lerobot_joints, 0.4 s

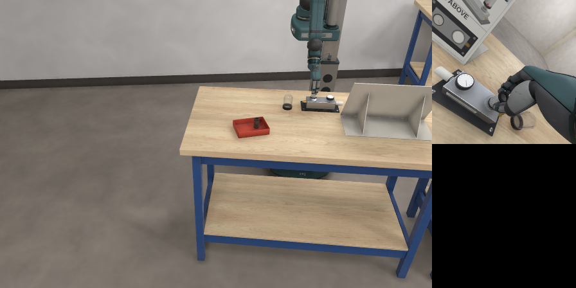R joints -87 50 99 -6 2, 77 617 961, -2 1 -100, 9 100 1, 23, tips 15 26 125, 21 63 126, 5 64 125. Torso joints 775. Base. Camera 494 2543 1960, 5 -82 -58, -100 -5 -1
{"j1.pos": -86.9, "j2.pos": 49.6, "j3.pos": 98.6, "j4.pos": -5.7, "j5.pos": 2.4, "grip.pos": 23, "thumb_x.pos": 15.0, "thumb_y.pos": 26.0, "thumb_z.pos": 124.6, "index_x.pos": 21.5, "index_y.pos": 63.3, "index_z.pos": 126.0, "middle_x.pos": 4.8, "middle_y.pos": 63.8, "middle_z.pos": 124.9, "t1.pos": 775.2, "forward.pos": 0.0, "left.pos": 0.0, "turn_left.pos": 0.0}

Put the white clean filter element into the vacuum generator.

{"j1.pos": -86.2, "j2.pos": 46.7, "j3.pos": 98.9, "j4.pos": -2.4, "j5.pos": 2.2, "grip.pos": 70, "thumb_x.pos": 15.0, "thumb_y.pos": 4.0, "thumb_z.pos": 124.1, "index_x.pos": 21.5, "index_y.pos": 89.4, "index_z.pos": 125.3, "middle_x.pos": 4.8, "middle_y.pos": 87.5, "middle_z.pos": 125.3, "t1.pos": 775.3, "forward.pos": 0.0, "left.pos": 0.0, "turn_left.pos": 0.0}
